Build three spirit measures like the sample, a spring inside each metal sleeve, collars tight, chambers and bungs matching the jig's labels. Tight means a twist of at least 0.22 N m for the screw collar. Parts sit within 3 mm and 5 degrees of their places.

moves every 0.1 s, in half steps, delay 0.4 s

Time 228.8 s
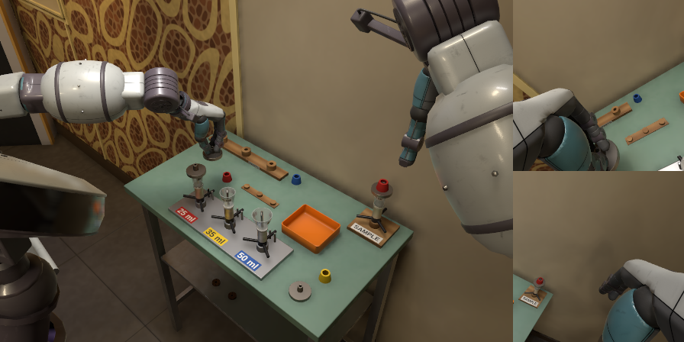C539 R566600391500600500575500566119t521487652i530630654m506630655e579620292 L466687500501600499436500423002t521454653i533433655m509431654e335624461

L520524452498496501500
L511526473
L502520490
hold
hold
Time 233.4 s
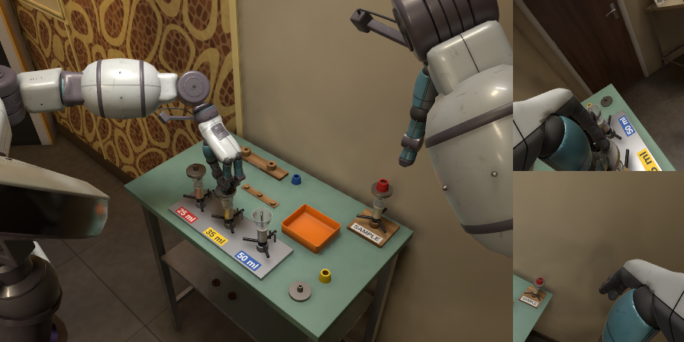C539 R566600391500600501575500566119t521487652i530630654m506630655e580620292 L475695472500600495434503575002t523454653i534432655m509433654e355625469

L504500499501610504500e607490507
L504500499501610504500e592482502
L506500498503610503500e583450496
L505502496501604502500t498496499i499504499m501500500e569432492
L502500496503584503500t500499500i500501500m500500501
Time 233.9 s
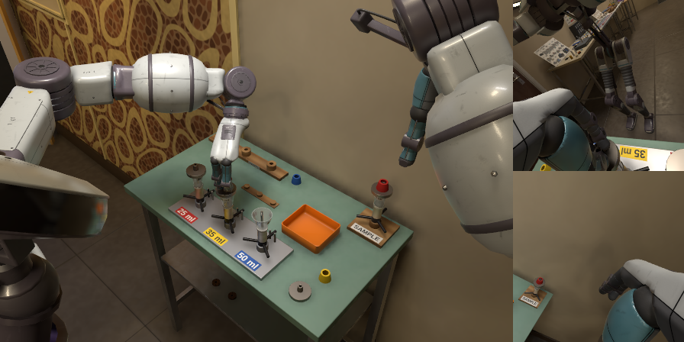C539 R566600391500600500575500566119t521487652i530630654m506630655e580620292 L476695473498600496521504598002t523454653i534432655m509433654e383624475

L502500499503558503500t500501500i500499500m500499500
L500502500501528502500
L498502501500506500500t500501500i500499500m500498500
Lm500498500
Lt500504500i500497500m500496500
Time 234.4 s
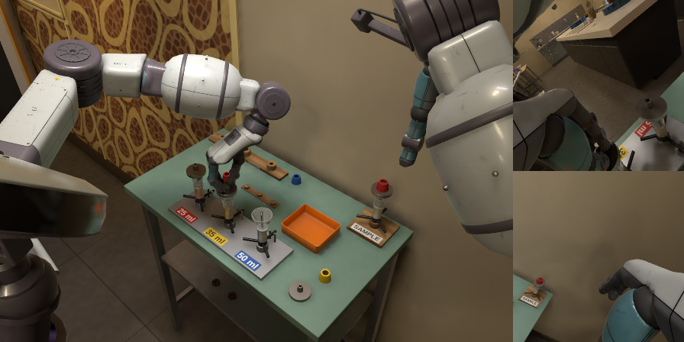C539 R566600390500600501575500566119t521487652i530630654m506630655e579620292 L477695473496600499589504546003t522455653i534431656m509432654e400614474

Lt499508500i501487500m500492500
Lt499513500i499486500m500489501
Lt499517499i499488499m500488501
L501500502500498500500t499519499i499491499m500488500
L500500500500492500500t499516499i500491499m500488500
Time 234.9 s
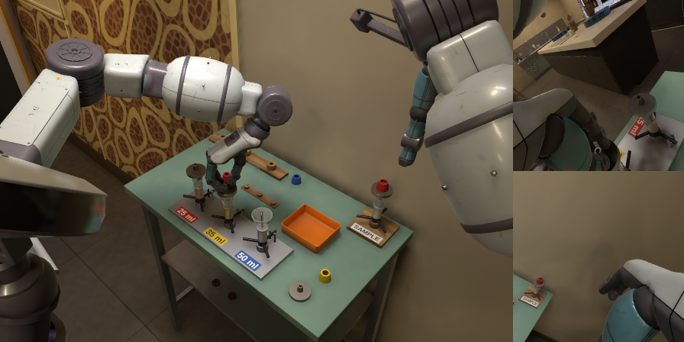C539 R566600391500600500575500566119t521487652i530630654m506630655e580620292 L477695473496600500593504535006t523456653i534430656m509430654e400614474

L500500500500482500500t500509501i500490500m500489500e500496500
L498500501500470500500t500506501i500490500m500489500
L500500503500454500500t501504501i500491500m500491500
L498500501500428500500t500501500e468512503
L498500501499404498500e450510502
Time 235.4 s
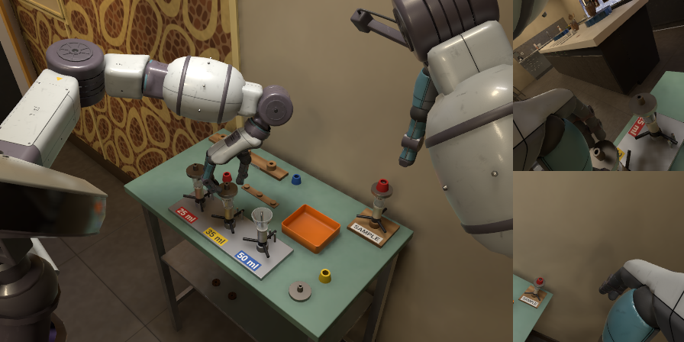C539 R566600391500600501575500566119t521487652i530630654m506630655e580620292 L477695473495600500593504537047t521479652i534412655m509412654e401614474

L497500503500390497500
L497498503500386497500e412514500
L496500501499386498500e397508494
L498498501500386497500
L498498501500386497500e375506481
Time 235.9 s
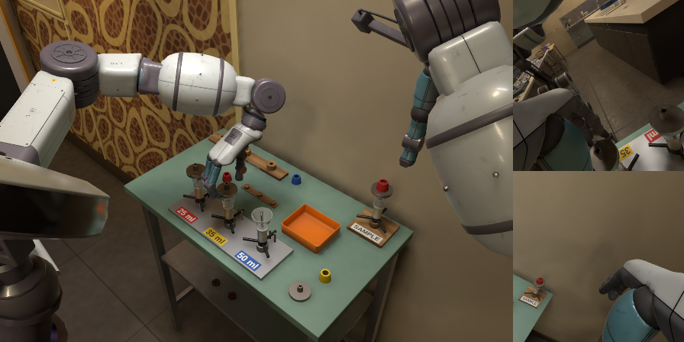C539 R566600391500600501575500566119t521487652i530630654m506630655e580620292 L477695473495600499563504578065t521485653i534400655m509400654e395616474

L497500497500388497500
L497498497501392494500
L497500497502396496500e384508466
L497500497502406496500
L500498497502418496500
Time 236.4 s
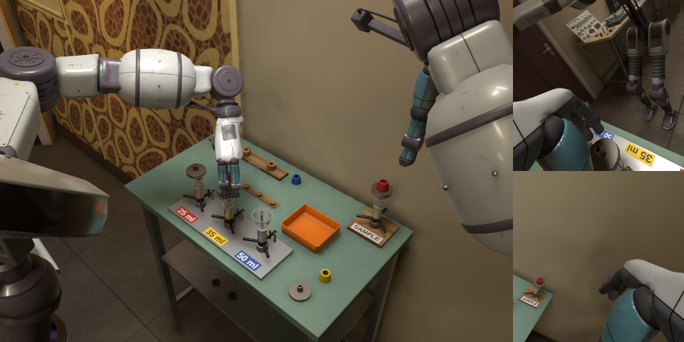C539 R566600391500600501575500566119t521487652i530630654m506630655e580620292 L477695473496600497469501595065t521484653i534400655m509400654e371618473

L500500497502428496500
L500500497500432497500e452500480
L500504497502434499500
L500502497502436499500
L500504497502436499500
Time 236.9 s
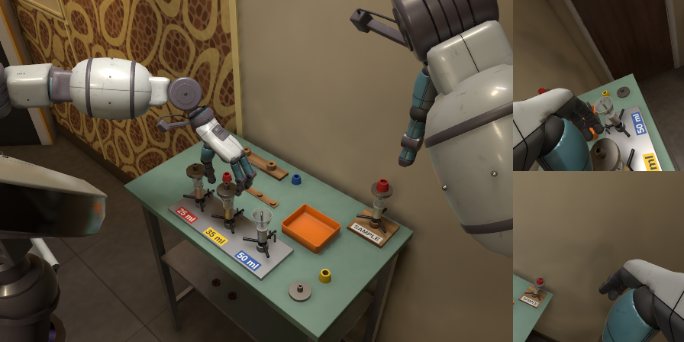C539 R566600391500600501575500566119t521487652i530630654m506630655e580620292 L476695472498600497408500539065t521484653i534400655m509400654e346619466

L502504499504434499500
L502504499504434499500
L502504499503434500500
L502502499503430500500
L503502500503422500500e549482522
